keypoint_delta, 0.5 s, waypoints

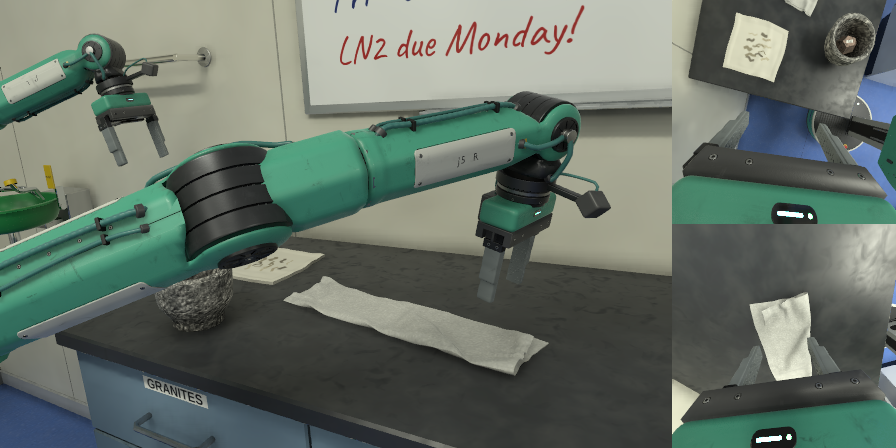R 198 277 681, -16 98 14, -69 -1 -72, 67. L -399 122 1104, 28 95 -14, -45 0 -89, 100. Camera 1228, -2 26 97, 100 8 0

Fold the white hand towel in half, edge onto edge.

R462474536576505472531504424 L501500500
